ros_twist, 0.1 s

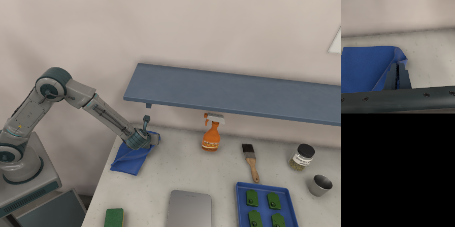R 602 -238 936, 62 36 -70, 62 -78 14, 4. Camera 138 -886 1811, 49 56 -67, 78 -62 6

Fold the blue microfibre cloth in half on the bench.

twist: {linear: {x: -0.040, y: 0.173, z: 0.032}, angular: {x: -0.33, y: -0.36, z: -0.01}}
gripper: {position: 0.005}
